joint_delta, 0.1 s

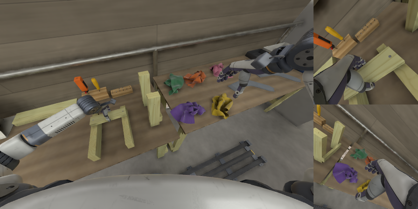R joints 46 65 -15 130 75 -97 32, 447 -289 394, 0 0 -100, 97 26 0, 80, tips 16 -1 125, 21 94 125, 4 95 125, -13 95 122, -28 95 107. L joints 28 59 -45 112 37 -75 63, 491 319 92, -17 -6 -98, -94 -30 18, 58, tips 20 -15 126, 23 -87 126, 4 -87 128, -12 -95 121, -27 -94 107. Torso joints 741. Base. Head 0 52. Camera 126 1 686, 62 0 -79, 0 -100 0

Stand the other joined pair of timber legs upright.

R498502502500502501500501t500499500i500500500m500500501l500501500 L547488499470579439488485t502457486i499524498m500521497r500500500l500498500 B500500500 E499500
